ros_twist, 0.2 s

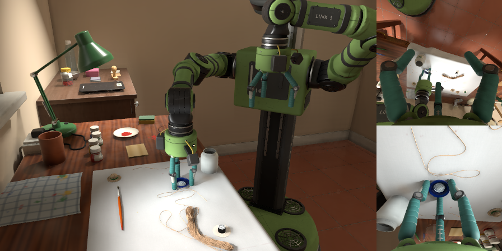R 628 -80 763, 0 0 -100, 99 -14 0, 43. L 467 96 968, 0 0 -100, 0 100 0, 102. Camera 1219 288 1202, -80 -47 -37, -50 86 0

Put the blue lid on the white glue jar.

right_twist: {linear: {x: -0.009, y: 0.000, z: 0.140}, angular: {x: 0.18, y: 0.06, z: 0.00}}
right_gripper: {position: 0.030}
left_twist: {linear: {x: 0.005, y: -0.009, z: -0.008}, angular: {x: -0.13, y: -0.03, z: 0.00}}
left_gripper: {position: 0.098}
